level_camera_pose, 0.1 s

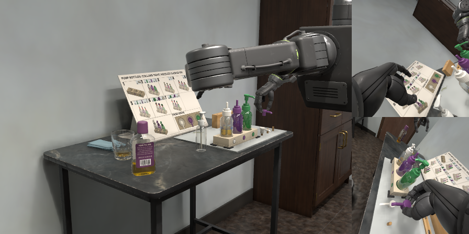R 371 281 1510, 1 100 0, -97 1 -23, 15, tips 13 26 105, 20 54 105, 5 53 106, -8 34 51, -18 33 46. L 82 175 1279, -7 77 64, 8 64 -76, 25, tips 6 -21 104, 17 -79 105, 5 -37 53, -9 -36 47, -18 -35 42. Base. Camera 397, 0 20 98, 100 1 0
R593570628501600500403501477015t500500500i500500500m500500500r500500500l500500500 L521544570493577564508564424025t500500500i500500500m500500500r500500500l500500500 B500500500

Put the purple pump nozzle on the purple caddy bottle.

R586555622502600499403501476000t501515495i499493498m499492497r500500498l500501498 Lr500501500
